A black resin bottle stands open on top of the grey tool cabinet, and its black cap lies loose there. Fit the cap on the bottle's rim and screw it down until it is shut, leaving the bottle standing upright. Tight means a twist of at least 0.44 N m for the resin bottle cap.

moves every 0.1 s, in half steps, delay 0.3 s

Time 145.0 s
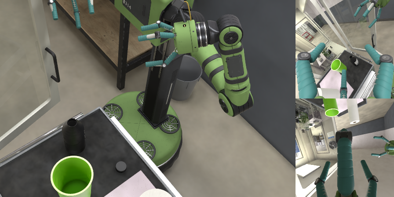C556 R470680434524539411587533538102e421706521 L517672409404528495495502600102e596721404

hold
R503506497501500506500 L497506497503498495500
R507514494503500514500 L494516491506494490500
R514528490508498525500 L489534482510486481500
R521542486513496536500 L485550473516478473500
R528556481516494548500 L480568462521468468500
R532570478516490558500 L476582452524460465500
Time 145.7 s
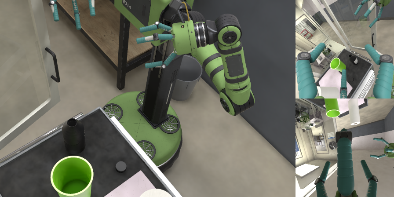C556 R471682434522542412585537538102e421706520 L516674408405532493493500600102e596720404

R533582475517486562500 L476594446523452468500
R531590474517482562500 L476602444524448471500
R527598475515480560500 L478606446523446478500
R524606473513476559500 L480606445522444482500
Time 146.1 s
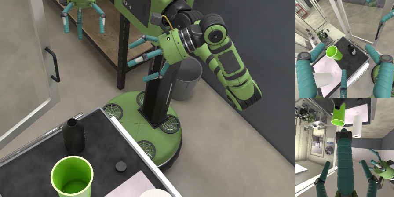C556 R476693430510555417568557547102e424700516 L512687401417552480471490595102e600715406

R520612474510472557500 L485608446523446486500
R517616475510472557500 L487610448526448487500
R509618477510472555500 L492612451530450486500
R504618476510474555500 L496612451533450485461
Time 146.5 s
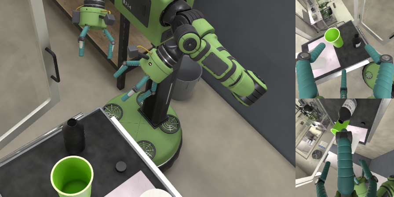C556 R481712425498564424534572560102e429698509 L508707391436568464439484577102e602709407

R500618475512474555500 L500610457539452482500e467400500
R495618472512476557500 L501608461541454482500
R490614469514480558500 L503606464542456479500
R485608467517482560500 L506604468544458477500
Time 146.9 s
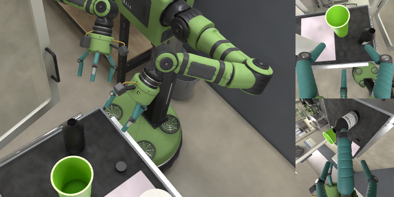C556 R483734420487566426496574567102e432702503 L507728381456581461416478549096e601696408

R483594465518482555500 L508600473545460474500
R483580465518482549500 L509600477543462473500
R484558469515484537500 L508596482539464474500
R485538475513488526500 L507592488532466478500
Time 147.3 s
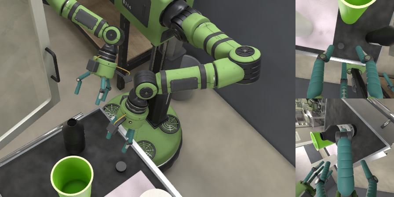C556 R481755414471565430460558571102e440705495 L508748375478595476403482518063e589681405

R489520482508492515500 L504574493521470486500
L503556497511478493500
L502530500503488497500
L502514501
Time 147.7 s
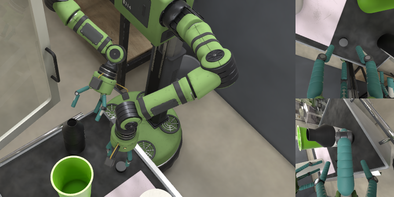C556 R478765409463564433442540571102e447706489 L509766372498600497400498492063e571680400

hold
hold
hold
L500510498
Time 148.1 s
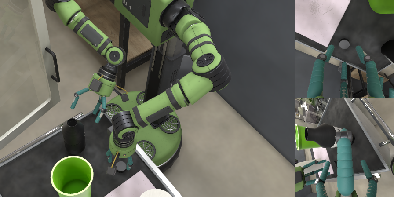C556 R478766408462564433440538571102e448706488 L510772372500600500401500484063e565682398

L500524498
L501542498
L502554500
L500556500
L500548500
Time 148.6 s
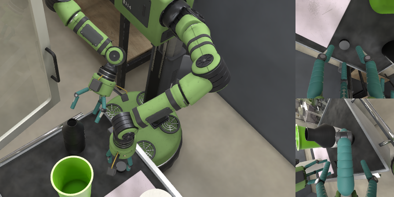C556 R478766408462564433441539571102e448706489 L509773371500600500401500484063e565683398

L500536498e494522493
L500526500
L500516500
hold
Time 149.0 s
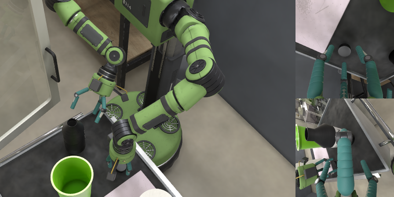C556 R478766408462564433441539571102e448706489 L509783371500600500401500484063e562687396

hold
L500500500500498502460
L500500500500498502460
R500500500 L500500500500500500460
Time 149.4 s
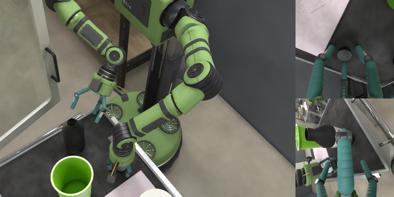C556 R478766408462564433441539571102e448706489 L510787371500600500401500484063e561689396

L500500500500500500460
L500500500500500500463
L500500500500500500500
hold
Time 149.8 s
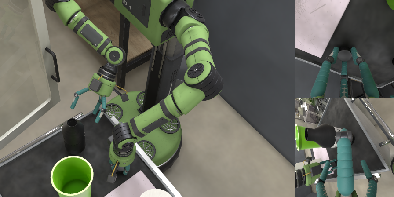C556 R478766408462564433441539571102e448706489 L509787371499600500401499484037e561689396

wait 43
L500496500
L500484500500494500500
L499466502502488500500
L493440506504480501500
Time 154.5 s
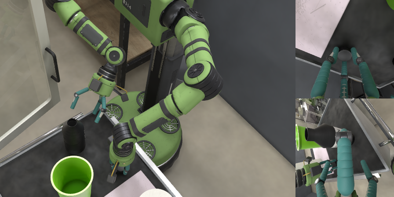C556 R478766408462564433441539571102e448706489 L509787371500600500401500484036e561689396

L486418512509474502500
L468406520513472503500
L450402529515474502500
L433404535515476501500
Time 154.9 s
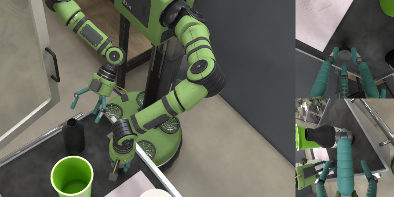C556 R478766408462564433441539571102e448706489 L509779372499600501403499475036e563687397

L422406536513476501500
L417410533510474500500e446470513
L417414531510470500500
L415418529510468498500
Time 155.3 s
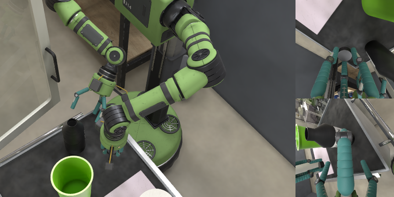C556 R478766408462564433441539571102e448706489 L499761377497599510409501459036e561679399

L412422528508466498500e431484519
L416428527507468496500e433492519
L423440523505470497500e442510508
L442456516505476497500e457522500
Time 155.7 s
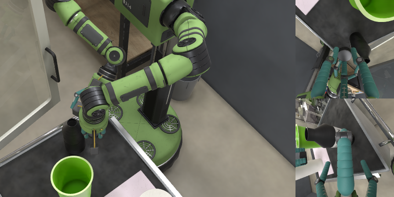C556 R478766408462564433441538571102e448706489 L484745383495599515419505442036e550674402

L461472510504482499500e473530492
L483486504e488522493
hold
hold
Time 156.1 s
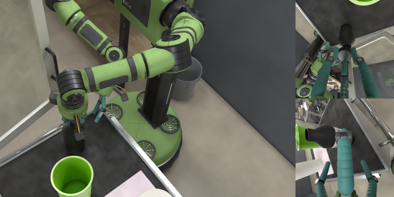C556 R477766408462564433441539571102e448706489 L470734387495598518430509429036e539674404

hold
L498500500
hold
hold
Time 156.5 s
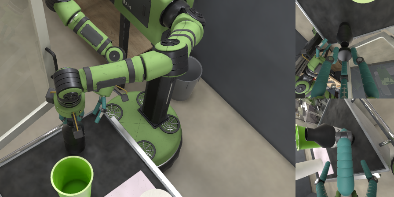C556 R478766408462564433441539571102e448706489 L469733387494598518432509427036e537677403

hold
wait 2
L500510502
L499522504
L498538509
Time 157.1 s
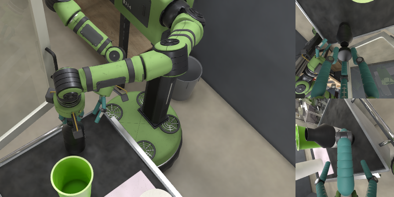C556 R478766408462564433441539571102e448706489 L469733387494598518432509427036e537677404

L498546509
L500546506
L499540502
L500528500
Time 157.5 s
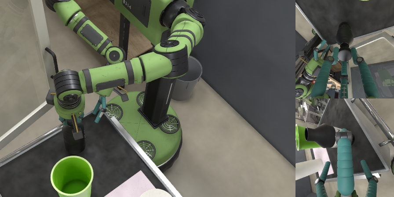C556 R478766408462564433441539571102e448706489 L468738388494598518432509427036e537678403

L500520500
L499512504
L498508509498500499500
L498506509488500495500
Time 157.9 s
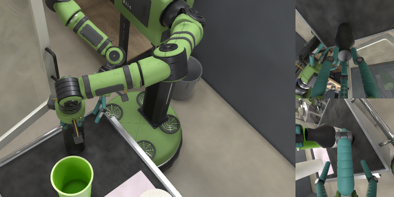C556 R478766408462564433441539571102e448706489 L468744389494598518432509427036e537680402

L498508507478500493500e493490506
L499512502473500490500e495498503
L500512500473500492500e494504500
L500510500e496504499
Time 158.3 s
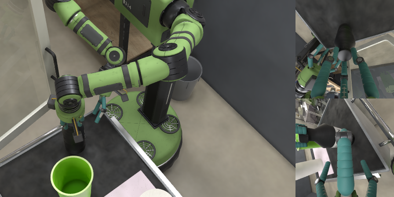C556 R478766408462564433441539571102e448706489 L468746390496599514432508427036e537680402

L500506500493500498500e498502500
Le500504498
hold
hold
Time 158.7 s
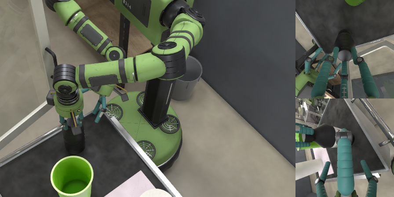C556 R478766408462564433441539571102e448706489 L468748390500600500433500426036e536680403

R496506491 L501508498500516500500
R491512482 L500510498500534500500
R484520469 L500512498500562500500
R478524460500500502500 L500512498500586500500
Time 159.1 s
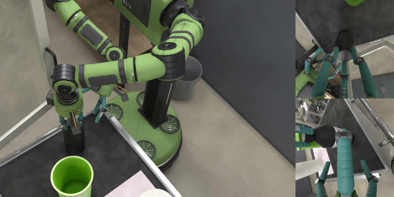C556 R478766408462564433441539571102e448706489 L468748390500600500432500426036e536680403

R475524457 L500512498500608500500e504518493
R477522458 L500512498500620500500e504522491
R481516466 L500512498500624500500e504522491
R483512471 L500512500500626500500e504518491
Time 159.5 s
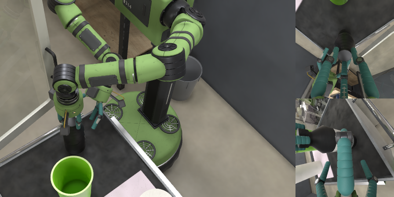C556 R475769403462564433440538571102e450708488 L468748390500600500408500460036e536681402

R486512477 L500512500500626500500e501508496
R486510479 L500512500500626500500e500502498
R492506485 L500512500500626500500e500504498
R496502493500500500469 L500512500500626500500
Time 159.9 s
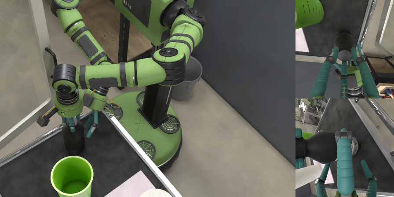C556 R471772397462564434440538571102e452711486 L468748390500600500407500537036e536684401

R500502498 L500512500500626500500e500504498
L500512500500626500500
L500512500500626498500
L500512500500626498500e500500500
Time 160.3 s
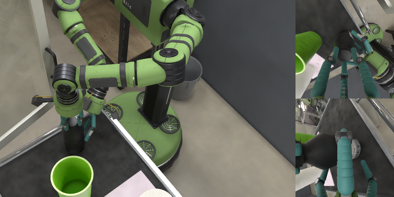C556 R470773394462564433440538571102e453713485 L468748391500600500462500593036e536684401

L502512500501626498500e500502500
L502512500501628498500
L502512500501628498500
L502512500501626498500e500500500
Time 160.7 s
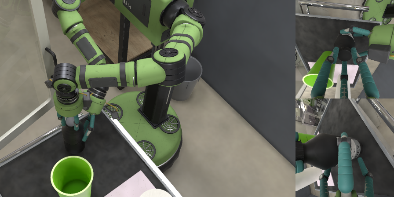C556 R470773395462564433440538571084e453713485 L468748391500600499540501592036e536684401

L504512499501626498500e500504498
L504512499500624498500e499508496
L504512499500612498500e500500500
L503512497500598498500e499496502
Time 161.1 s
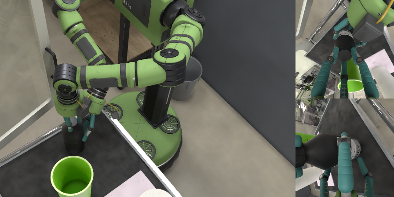C556 R470773395461564433440538571084e453713485 L468748391499600500594501535036e537684401

L503512497500578498500
L501512498500562498500
L503512497500546498500
L503512497500536498500
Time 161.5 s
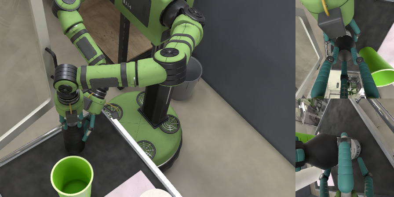C556 R470773395461564433440538571084e453713485 L468748391499600500594501467036e537684401

hold
L503512497500512498500
hold
hold
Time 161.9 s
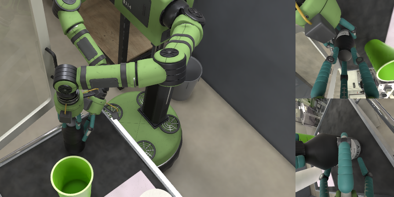C556 R470773395461564434441538572084e454713485 L468748391499600500583501444036e537684401

L503512497500518498500
L503512497500526498500
L503512497500524498500
hold
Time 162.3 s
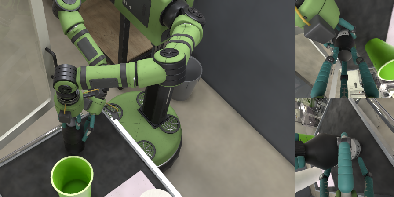C556 R470773395461564434441538572084e454713485 L468748391499600500582501442036e537684401

hold
hold
L500502498500500500500
hold
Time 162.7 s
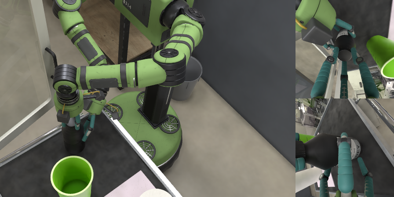C556 R470773395460564434442538572084e454713485 L468749391499600500576501435036e537684401

hold
hold
L500500498500500500500
hold
hold
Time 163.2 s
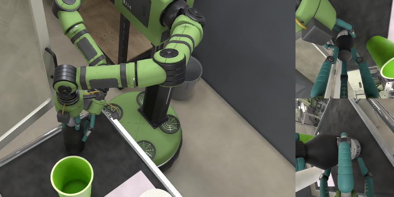C556 R470773395461564434441538571084e453713485 L468749391499600501577501436036e537684401

hold
R500502498500498498518 L500500500500502500527
hold
hold
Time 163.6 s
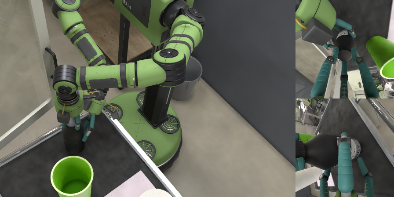C556 R470773394461564434441538571084e453713485 L468749391499600501577501436036e537684401

hold
R501498504 L500498500498502500500
R508494515 L502490500495504503500
R515488527 L504478499492500508500
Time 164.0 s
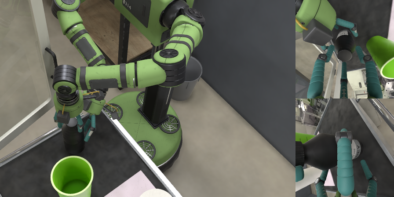C556 R470773394462564433440538571102e453713486 L468749391499600501577501436063e537684401

R526476547 L509458504485492516500
R534466564 L516444508482484525500
R542452578 L524442515476482535500
R544444584 L532450521471484540500e602482495
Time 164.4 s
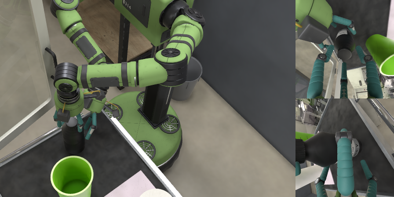C556 R471772397462564433440538570102e452712486 L468747390497600498576501435063e539683401

R542442578 L533454525470486545500e602494497
R535450566 L530454528472488544500e595502501
R524462548 L523458525475488541500
R516474531 L517464520480490536500
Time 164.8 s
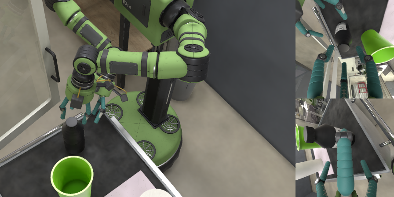C556 R478764410463564433440539570102e447705489 L472737393479596482581507442063e554677400

R506488517 L512474514486492526500
L508484508492494518500
R500500500 L505494505496496509500
L500498502
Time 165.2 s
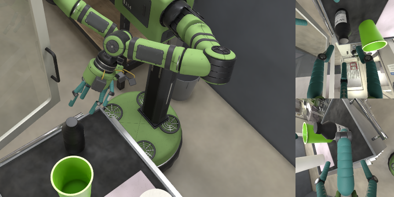C556 R484756420463564433440539570102e446700491 L477729397456582463582520446063e569678401

hold
hold
L500500500
hold
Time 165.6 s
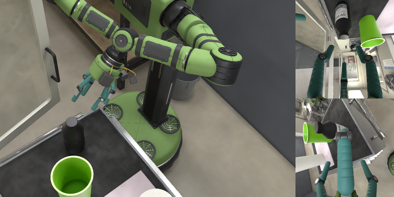C556 R484756421462564433440538570102e446699491 L478727399450577459582525448063e573679401

hold
hold
hold
hold
